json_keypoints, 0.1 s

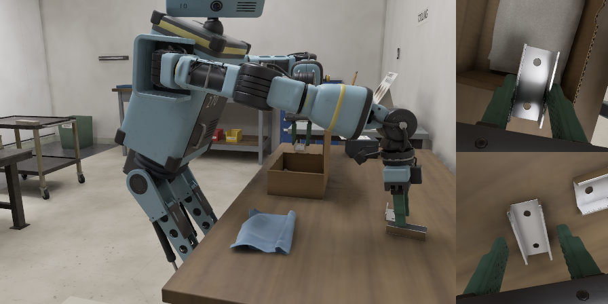R 678 -377 43, 15 -3 -99, 22 97 0, 54. L 400 20 117, 1 -31 -95, -100 -3 0, 35. Base. Camera 550 -1239 378, -30 93 -23, 95 31 -1
{"right": {"points": [659.9, -373.1, 161.4, 669.3, -412.9, 42.7, 685.8, -341.1, 42.8]}, "left": {"points": [399.0, 56.2, 231.2, 372.7, 18.9, 116.9, 427.7, 20.3, 117.1]}, "base": [0.0, 0.0, 0.000]}

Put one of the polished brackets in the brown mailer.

{"right": {"points": [664.2, -373.0, 149.9, 672.5, -412.7, 31.1, 689.1, -340.9, 31.1]}, "left": {"points": [400.2, 31.7, 207.0, 378.8, -5.2, 92.6, 423.9, -4.6, 92.9]}, "base": [0.1, 0.0, 0.000]}
